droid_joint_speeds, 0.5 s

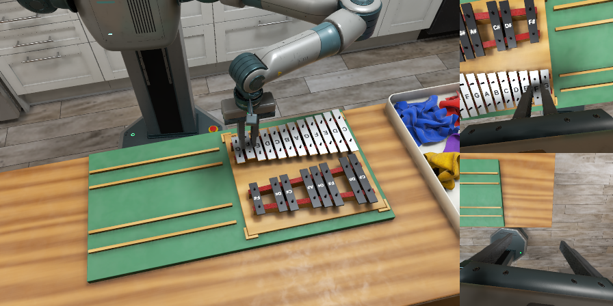R joints -16 135 28 110 132 -80 34, 480 -364 1141, 0 0 -100, 0 -100 0, 128. L joints 91 64 -91 127 90 -89 72, 472 320 884, 1 0 -100, 14 -99 0, 21. Torso joints 628. Base. Camera 1095 259 1727, -57 1 -82, 6 100 -3

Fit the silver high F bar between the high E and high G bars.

[0.00, 0.00, 0.00, 0.00, 0.00, 0.00, 0.00, 0.00, -0.04, 0.00, -0.02, 0.00, -0.05, 0.04, 0.00, 1.00, 0.001, 0.000, 0.000, 0.000]
